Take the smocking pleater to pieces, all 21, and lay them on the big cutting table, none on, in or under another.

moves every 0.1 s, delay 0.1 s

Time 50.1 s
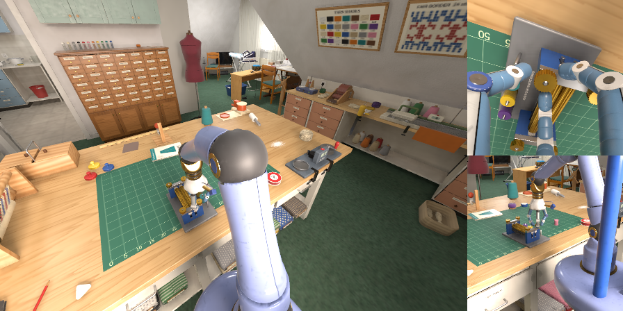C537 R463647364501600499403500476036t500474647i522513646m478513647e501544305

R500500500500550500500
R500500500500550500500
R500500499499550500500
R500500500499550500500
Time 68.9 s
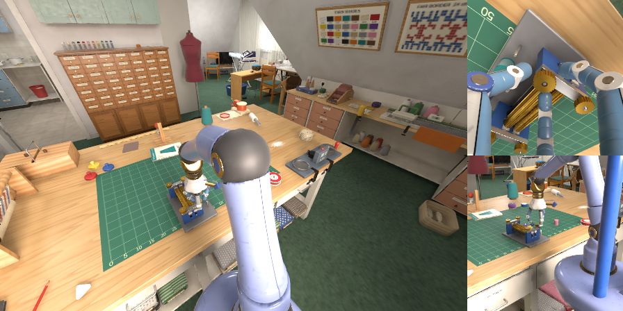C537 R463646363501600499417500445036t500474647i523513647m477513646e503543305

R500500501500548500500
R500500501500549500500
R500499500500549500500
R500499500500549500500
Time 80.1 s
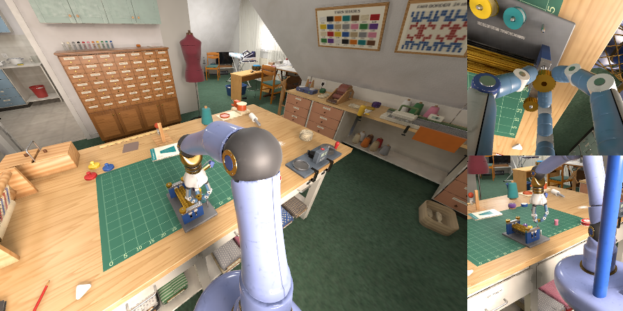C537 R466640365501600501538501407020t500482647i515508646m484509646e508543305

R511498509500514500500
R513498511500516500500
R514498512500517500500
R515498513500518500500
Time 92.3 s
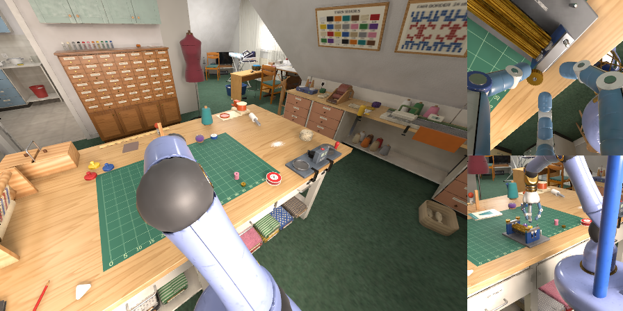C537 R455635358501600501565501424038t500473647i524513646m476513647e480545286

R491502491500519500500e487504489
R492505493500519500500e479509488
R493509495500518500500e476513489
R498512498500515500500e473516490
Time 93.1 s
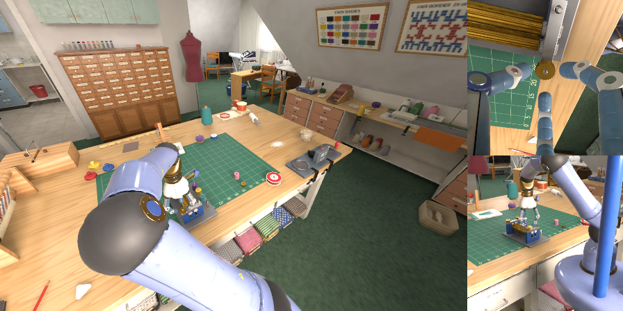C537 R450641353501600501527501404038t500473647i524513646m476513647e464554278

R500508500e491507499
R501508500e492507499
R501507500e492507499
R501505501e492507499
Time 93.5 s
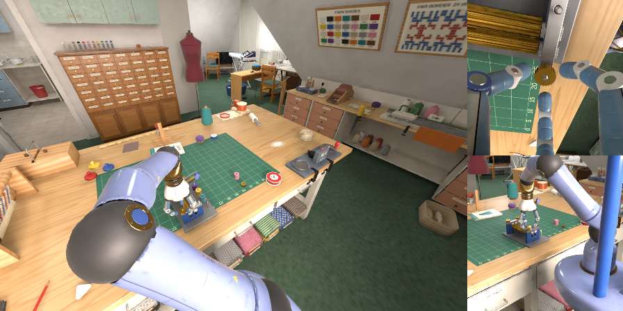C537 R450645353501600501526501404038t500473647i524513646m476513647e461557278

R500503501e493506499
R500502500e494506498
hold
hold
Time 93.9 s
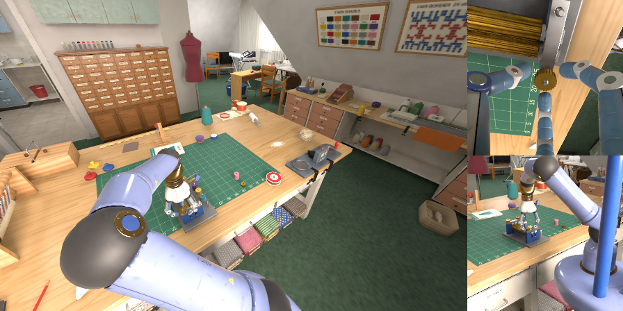C537 R450646354501600501526501404038t500473647i524513646m476513647e458559277

hold
Rt500505500i496498500m504498500
hold
Rt500505500i496498500m504498500
Rt500505500i496498500m504498500
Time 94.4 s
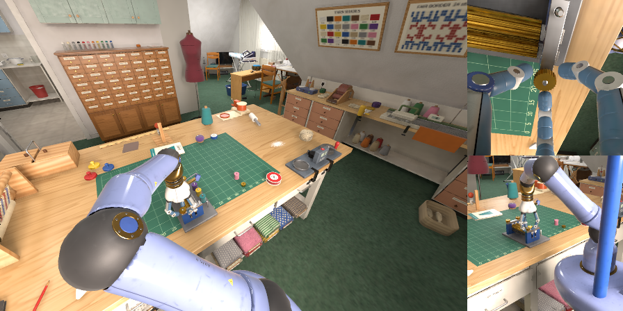C537 R450646354501600501526501404031t500477647i521512646m479512647e458559277

Rt500505500i496498500m504498500
Rt500505500i496498500m504498500
Ri496498500m505497500
Rt500502500i499500500m501499500
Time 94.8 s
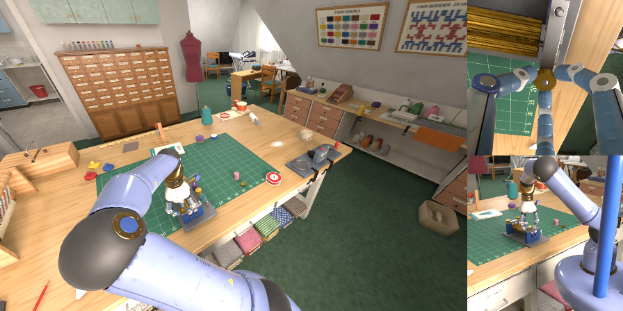C537 R450646354501600501526501404023t500482647i517510647m482510647e458559277

Rt500506497i494496497m507496496
Rt500511494i488493493m513492492
Rt500515493i484490491m517490490
Rt500514493
Ri485491492
hold
Rt500509496i490494495m511493495
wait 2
R500499500500492500500m511492494
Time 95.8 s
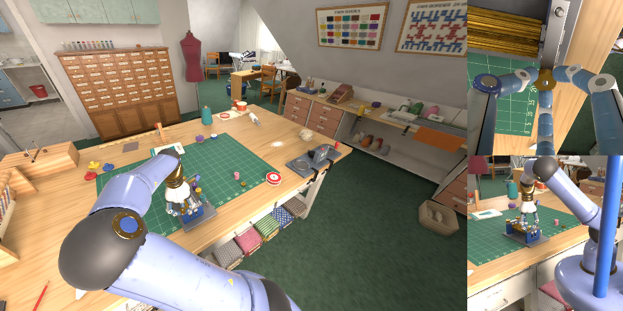C537 R450646354501600501526501404021t500483646i516509646m483510646e458559277

R500499500500484500500
R500499499500475500500
R499499499500467500500
R500499499500458500500t500510496m512493494
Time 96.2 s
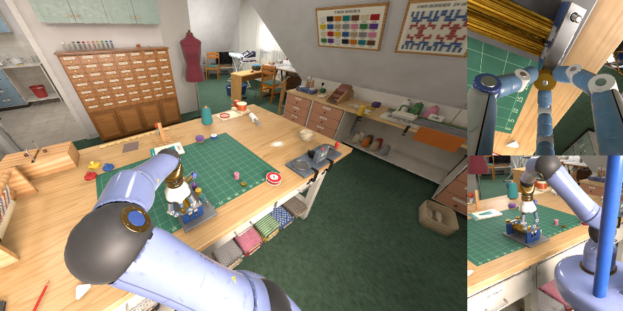C537 R451646354501600501558501419021t500482647i516510646m483509646e462556279

R500499499500453500500t500512495i488492494m514492493
R500499499500451500500t500513494i486491492m516492492
R500499499500450500500t500514493m516491491
R500499499500450500500i486491492
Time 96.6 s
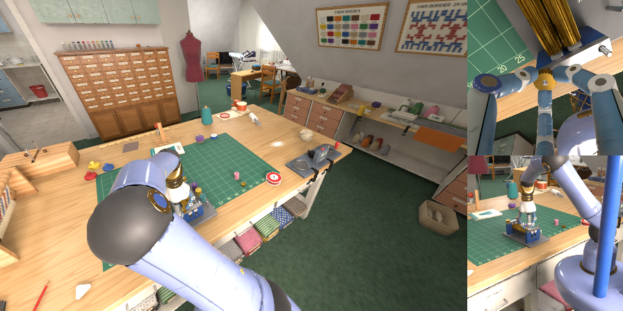C537 R450646355500600502597501476020t500483647i516509646m484509646e469551282

R500499499500450500500e513492507
R500498499500450500500
R500499499500451500500
R501499500499451500500
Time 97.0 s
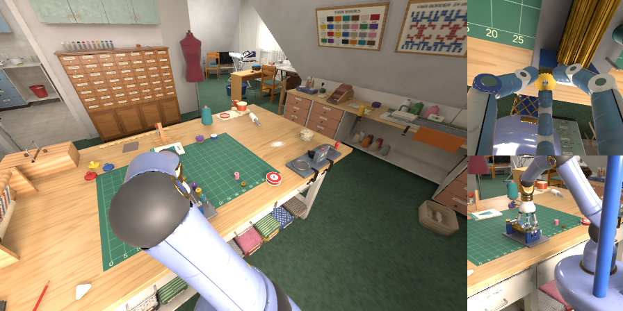C537 R450646356499600501588500548020t500483646i516509646m484510646e475548285

R501498500499450500500
R501499500500450500500
R501499499500450500500
R501499499500451500500
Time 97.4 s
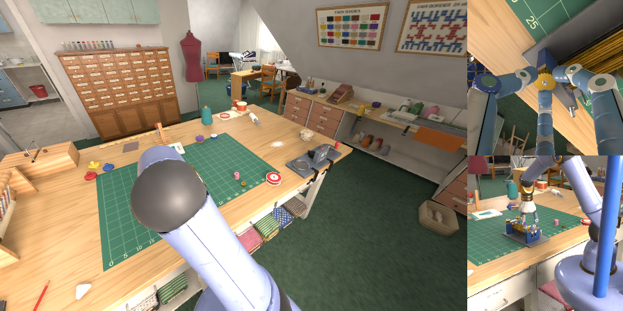C537 R449646356499600500541500591020t500483646i516509646m484510646e479546288

R501499500500451500500
R501499500500451500500e506498504
R501499500500451500500
R500498500500450500500
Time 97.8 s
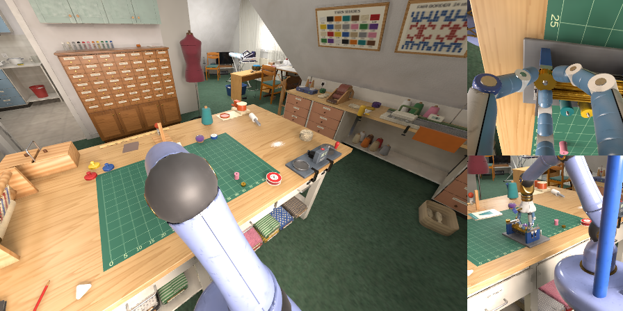C537 R448646355499600499461500592020t500483646i516509646m484510646e483545291

R500498501499450500500
R500499501499450500500
R500499501500450500500
R500499501500451500500
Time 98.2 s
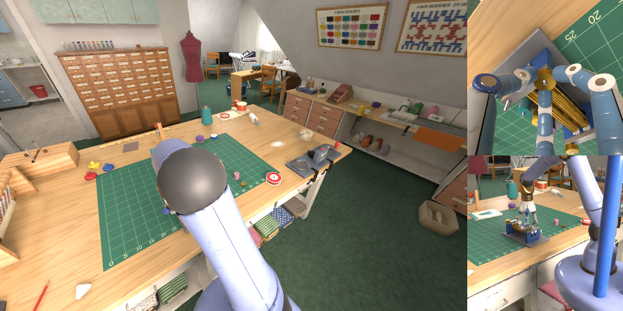C537 R448646354500600498409501541020t500483646i516509646m484509646e486544294

R500499501500452500500
R500499501500451500500
R500499501500450501500
R500499501500450501500e504500502
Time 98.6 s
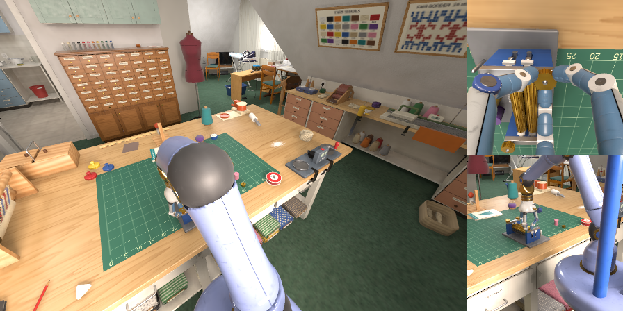C537 R448646353501600498405500470020t500483646i516509646m484510646e489544296

R499499501500451500500
R499499500501451500500t500513494i485490492m515490492
R500499500500450500500
R499499500500450500500
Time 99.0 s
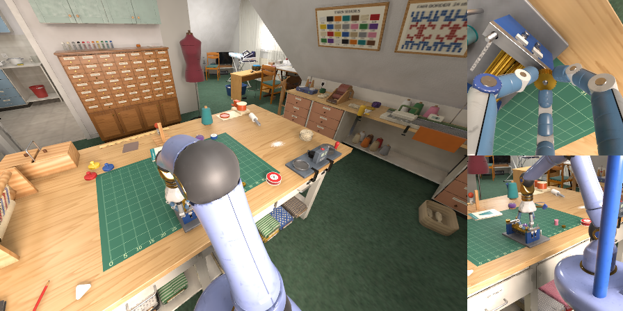C537 R449646353502600500449500414020t500483646i516509646m484509646e491544297

R499499500500450500500
R500499500500451501500
R500499500500451500500
R499499499500456500500
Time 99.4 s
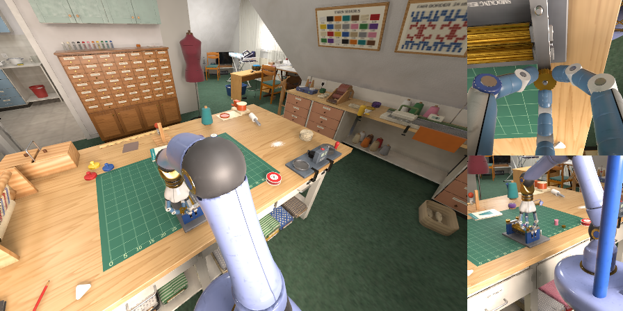C537 R450646353501600501520500402020t500483646i516509646m483509646e494543299

R499499499500462500500
R500500499500471500500e511500509
R500500499500479500500e520501517
R500499499500489501500e517501513
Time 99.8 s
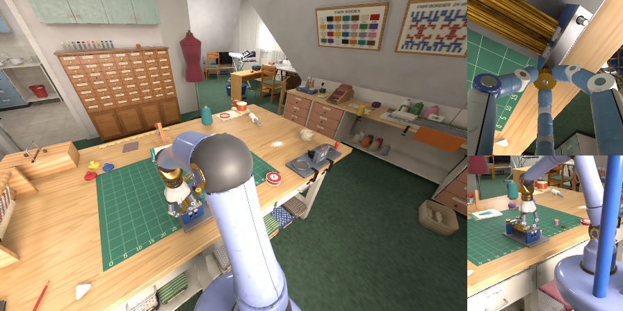C537 R451646354501600502561500421020t500483646i516508646m484509646e498544303

hold
Rt500509496i490494495m510493495
Rt500511495i488493493m512492493
Rt500509496i490494495m509494495
R500500499500500500500t500503499i497498499m503498499
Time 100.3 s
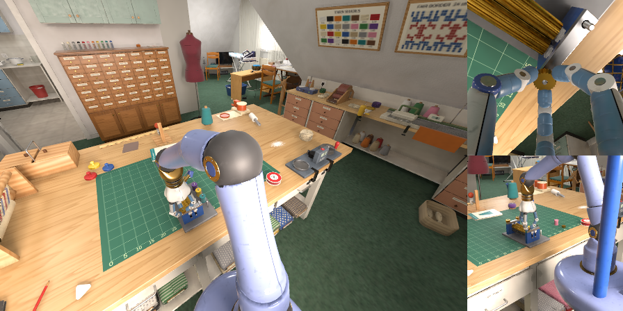C537 R451646354501600502563501423021t500481647i517508646m483509647e500544304

Rt500499500i501500500m500501500
Rt500499500i501501500m499501500
Rt500499500i501501500m499501500
Rt500498500i502501500m498501500
R500500500t500494499i505503500m495503500
Rt500493499i505504500
Rt500496500i503503500
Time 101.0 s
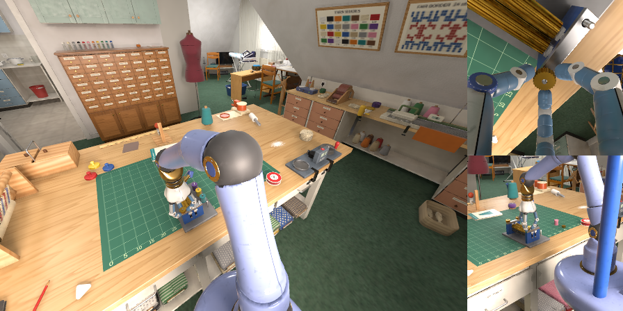C537 R451646354501600502563501423033t500475646i521511647m479512647e500544304

Rt500499500
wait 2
R500500500500501500500
R500500500500508500500
R500500500500516500500
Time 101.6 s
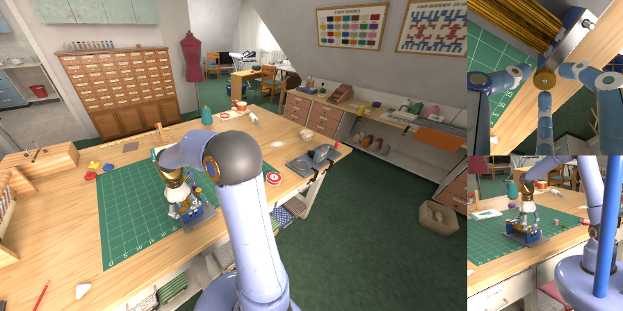C537 R451646354501600502562501421036t500474647i522513647m477513647e500544304

R500500500500525500500
R500500500500534500500
R499500500500542500500
R500499500500547500500
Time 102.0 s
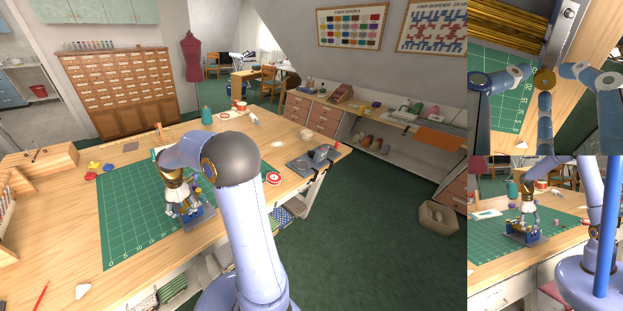C537 R450646353501600501532501405036t500474647i522513647m477513647e499544303

R500499500500549500500
R500499500499549500500
R500500500499550500500
R501500500500550500500
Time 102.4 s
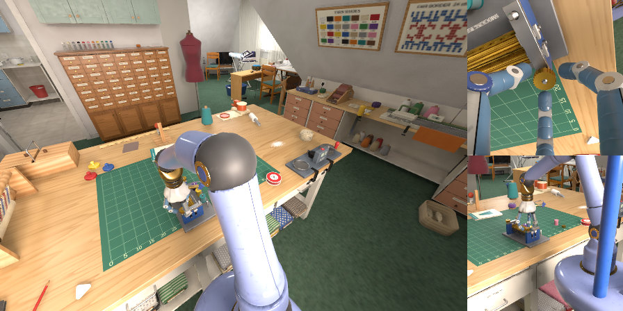C537 R449646353501600500453500412036t500474647i522513647m477513647e497544301

R501500500500549500500
R500500500500550500500
R499500500500550500500
R500500500500550499500
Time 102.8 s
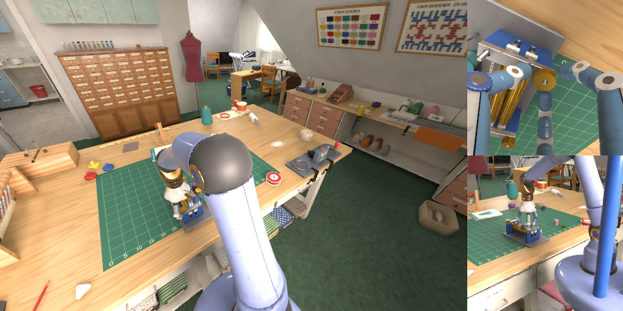C537 R448646353501600499406500467036t500474647i522513647m477513647e495543300

R500500500500550500500
R500500501500550500500
R501500500500550500500
R500500500500550500500
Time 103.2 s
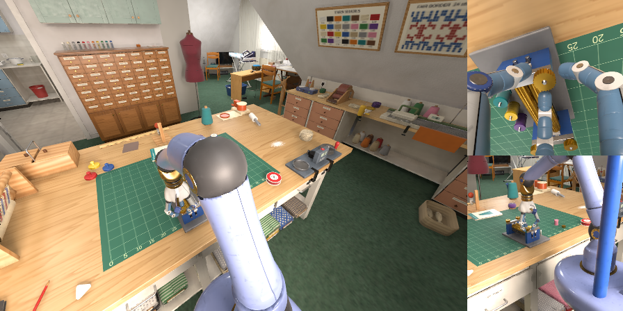C537 R448646354500600499408501540036t500474647i522513647m477513647e493543298

R500499500500550500500
R500499500500550500500
R500500500500550500500
R500500500500549500500
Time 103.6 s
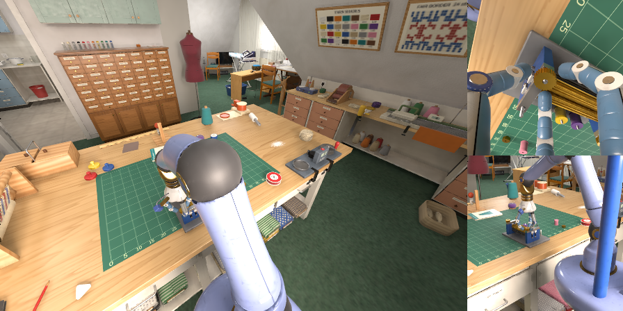C537 R448646355499600499451501587036t500474647i522513647m477513647e491544297

R500500500500550500500
R500500499500550500500
R500499500500550500500
R500499500500550500500e492501493
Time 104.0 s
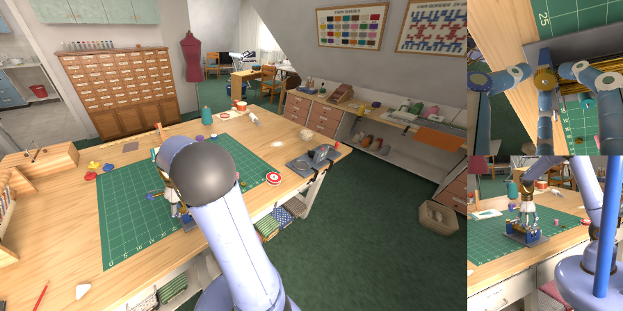C537 R449646356499600500532501595036t500474647i522513647m477513647e488544295

R500499500500550500500
R500500499501549500500
R500500500501550500500
R500500500500550500500
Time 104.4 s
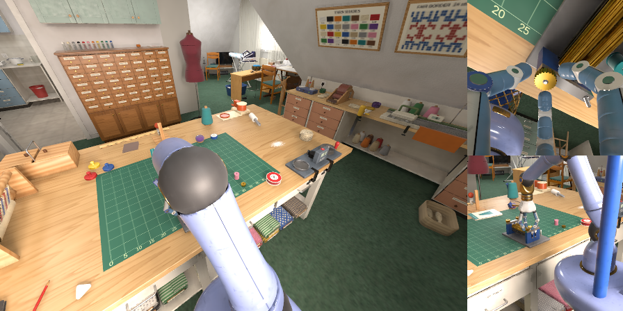C537 R450646356499600501587501548036t500474647i522513647m477513647e485544292

R500500500500550500500
R500500499500550500500
R500500499500549500500
R500500500500548500500
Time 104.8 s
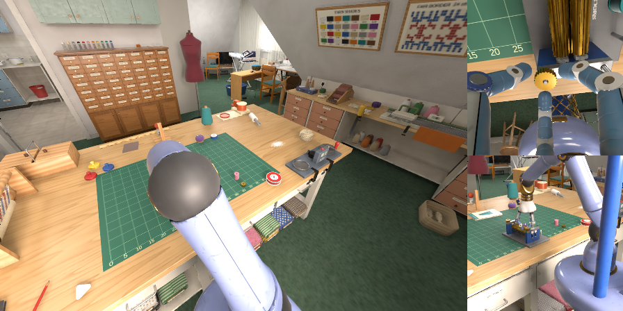C537 R450646355500600501597501476036t500474647i522513647m477513647e482545290

R500500501500545500500
R500499501500539500500
R500499500500529500500
R500500499500521500500
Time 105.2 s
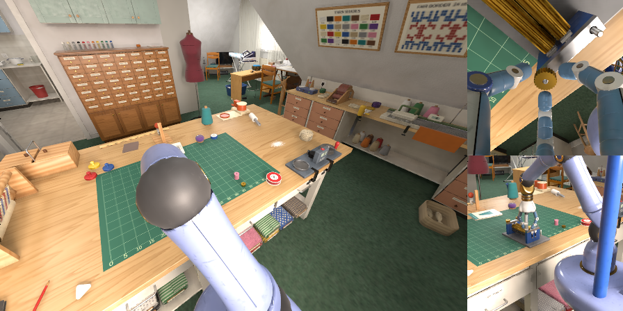C537 R450645354500600501565501424036t500474647i522513647m477513647e480546288

R501500500500511499500
hold
R500500500500500500500
hold
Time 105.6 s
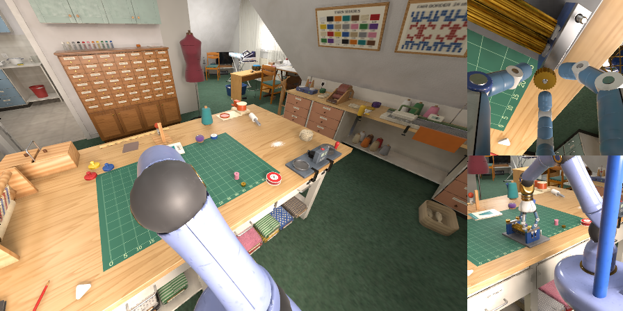C537 R450646354501600501554501416036t500474647i522513647m477513647e479546288

Rt500503500i498499500m503499500
Rt500505500i496498500m504498500
Rm504498500
Rt500505500i496497500m504497500
Rt500505500i496497500m504497500
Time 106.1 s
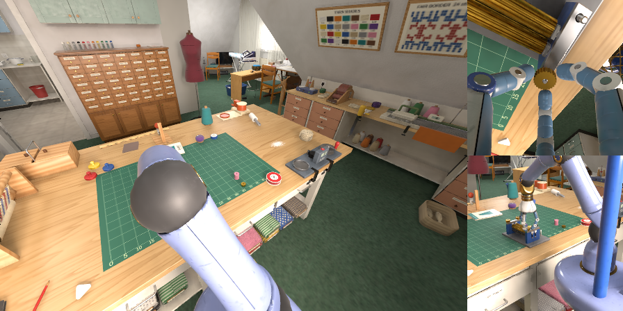C537 R450646354501600501554501416028t500479647i519511647m481511647e479546288

Rt500505500i496497500m504497500
Rt500499500i498499500m505497500
Rt500504498i495497498m505498498
Rt500509496i489494494m510494494
Rt500513494i485492491m514492491
Ri486492492
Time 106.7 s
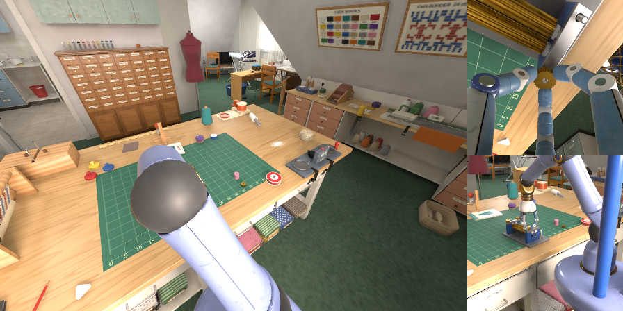C537 R450646354501600501554501416020t500482646i516510646m485509646e479546288

hold
Ri487491493
Rm513491493
Ri486491492m514491492
R500499500500499500500t500512494i486490492
R500499500500493500500t500513494i485490492m514490492
R500499500500484500500
R500499500500474500500
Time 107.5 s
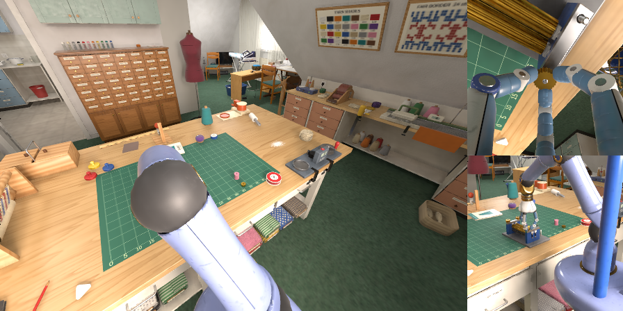C537 R450646354501600501560501420020t500482646i516510646m485509646e479546288

R500499500500466500500
R500499500500459500500
R500499500500454500500
R500499500500451500500i486489491
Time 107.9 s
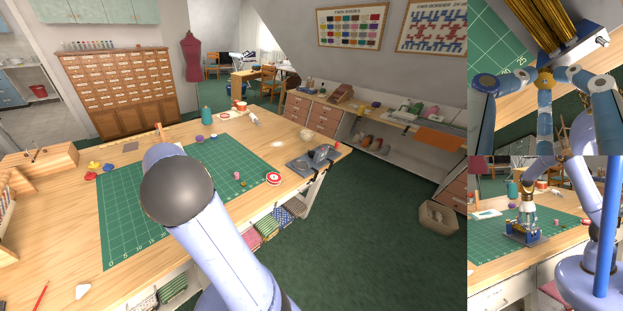C537 R451646355500600502593500462020t500482646i515510646m484509646e483545290

R500499500500450500500
R500499500500450500500
R499499500500450500500
R499499500499450500500i487488491m515491491
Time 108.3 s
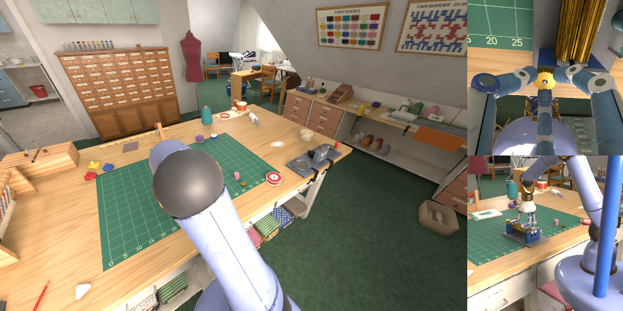C537 R450646356499600502594500535020t500482646i515510646m484509646e486544293

R499499500499450500500
R500499500500450500500
R500499500500450501500
R500499500500450500500
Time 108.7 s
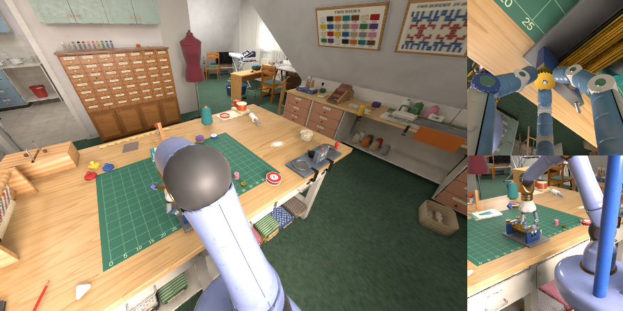C537 R449646356499600500545500589020t500482646i515510646m484509646e489544295

R500499500500450500500
R500499499500451500500
R500499499500450500500i488488492
R500499499499450500500
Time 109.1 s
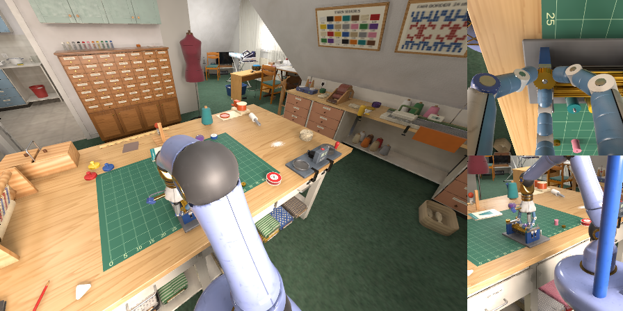C537 R448646355499600500474500596020t500482646i515510646m484509646e491543296

R500499500499449500500
R500499499500450500500
R500499499500450500500
R500499499500451500500
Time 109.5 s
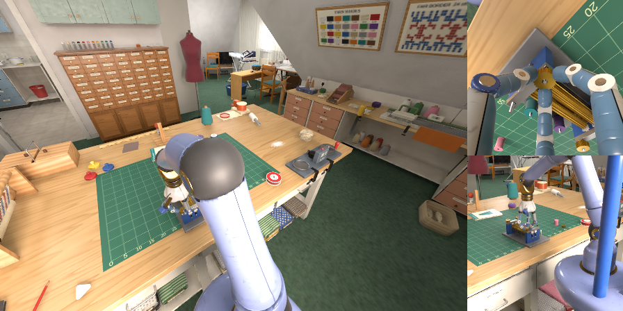C537 R448646354500600499415500553020t500482646i516509646m484509646e493543298

R500499499500450500500
R500499499500450500500
R500499500500450500500e502500502
R500499500500450500500
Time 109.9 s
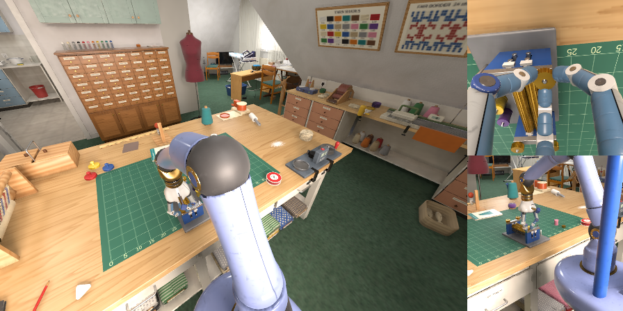C537 R448646353501600499400501491020t500482646i516509646m484509646e495543300

R500499499500450500500
R500499500500450500500
R501499500500450500500
R501499500500450500500
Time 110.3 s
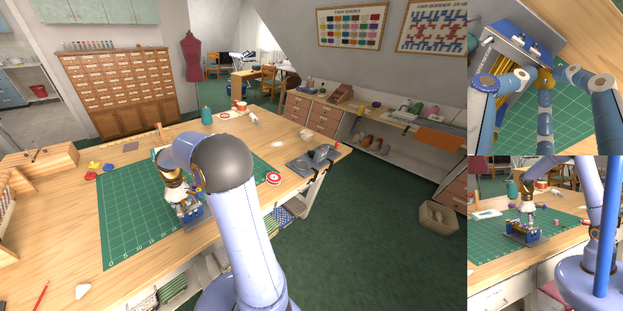C537 R449646353502600500441501420020t500482646i516509646m485509646e497544301

R501499500500450500500
R501499500500450500500i487488492m513490492
R500499500500451500500
R500499500500456500500
